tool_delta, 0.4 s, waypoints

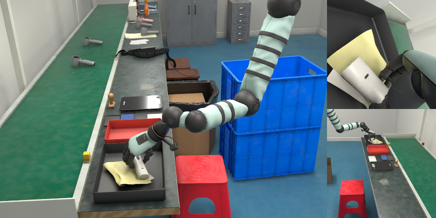R -123 749 1163, -17 90 40, -92 0 -40, 34, tips 15 22 125, 23 70 125, 5 70 126, -13 68 121, -33 68 109. Base. Camera 792, -2 42 91, 100 4 0

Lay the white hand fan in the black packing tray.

R501500502500500500504t500498500i500502500m500503500r500503500l499503500 B500500500
